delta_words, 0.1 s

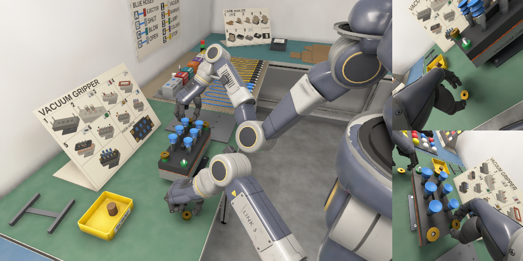R -24 473 745, 0 100 0, -91 0 -42, 21, tips 15 26 124, 24 60 126, 7 63 126, -10 41 66, -22 40 59. L -26 567 433, 0 100 0, 92 0 -39, 36, tips 16 -21 124, 24 -72 126, 6 -73 125, -10 -40 66, -21 -39 60. Base. Camera 1411, 0 57 82, 100 0 0

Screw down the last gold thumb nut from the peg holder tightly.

R right 1 cw 3 close 18t501516496i499494498m499493497r500500497l501500498 L right 0 open 1t500500500i500500500m500500500r500500500l500500500 B500500500
